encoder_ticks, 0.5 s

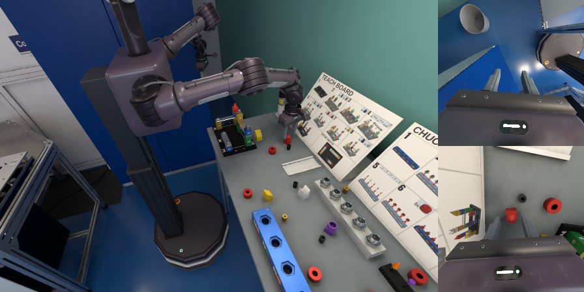R joints 99 5 -129 55 -61 28 40, 613 -94 57, -1 1 -100, -97 -26 0, 46. L joints 114 4 106 108 65 18 -48, 323 534 142, -1 0 -100, -43 -90 0, 46. Torso joints 793. Base. Camera 180 -795 707, 10 74 -66, 97 -22 -11
3169,2103,580,2678,1352,2370,2505,46,3350,2088,3259,3280,2789,2252,1504,46,793,0,0,2048

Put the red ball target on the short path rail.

3091,2096,619,2618,1344,2315,2464,46,3348,2089,3262,3280,2788,2250,1504,46,795,0,0,2048
